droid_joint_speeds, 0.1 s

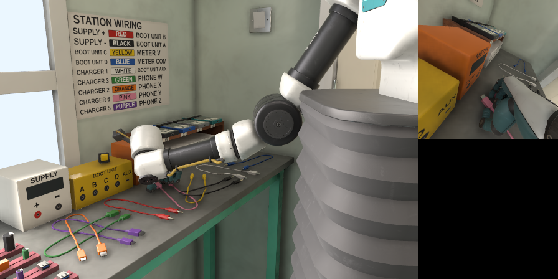R joints 24 4 50 -44 -83 128, 473 -406 -2, 20 -23 -95, -43 -89 13, 14, tips 17 27 105, 17 67 108, 6 43 74, -10 40 66, -22 39 59. Torso joints 434. Base. Camera 266 527 361, 6 -97 -23, -100 -6 0

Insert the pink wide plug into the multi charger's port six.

[0.00, 0.00, -0.02, 0.01, 0.02, 0.01, 0.85, 0.000, 0.000, 0.000, 0.000, 0.000, 0.000, 0.000, 0.000, 0.000, 0.000, 0.000, 0.000, 0.000, 0.000, 0.000, -0.001, 0.000, 0.000, 0.00]
